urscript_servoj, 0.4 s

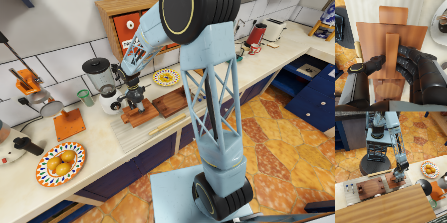R joints -13 27 16 112 -9 43 11, 593 261 131, -1 0 -100, 92 39 -1, 24, tips 0 -24 175, 30 23 177, 0 23 177, -30 23 178. Torso joints 550. Camera 14 189 796, 61 -12 -78, -20 -98 0
servoj([-0.2310, 0.4625, 0.2722, 1.9584, -0.1646, 0.7529, 0.1965])
rq_move(214)
set_thumb([0.000, -0.024, 0.175])
set_index([0.030, 0.023, 0.177])
set_middle([0.000, 0.023, 0.177])
set_ring([-0.030, 0.023, 0.178])
set_torso([0.550])

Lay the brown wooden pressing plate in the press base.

servoj([-0.0801, 0.4421, 0.2555, 1.9231, -0.1443, 0.8378, 0.0125])
rq_move(239)
set_thumb([0.000, -0.004, 0.166])
set_index([0.030, 0.011, 0.173])
set_middle([0.000, 0.011, 0.174])
set_ring([-0.030, 0.011, 0.174])
